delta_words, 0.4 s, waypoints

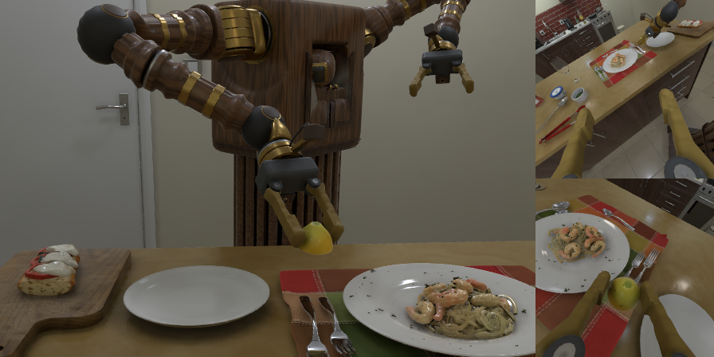R 67 237 752, 36 59 -72, -89 -1 -45, 46. L 374 64 1231, -25 49 -84, -94 9 33, 100. Camera 339, 0 21 98, 100 0 0

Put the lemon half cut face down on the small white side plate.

R left 166 down 41 near 16 tipnear 7 cw 14 tipright 3 close 6 L right 0 tipaway 0
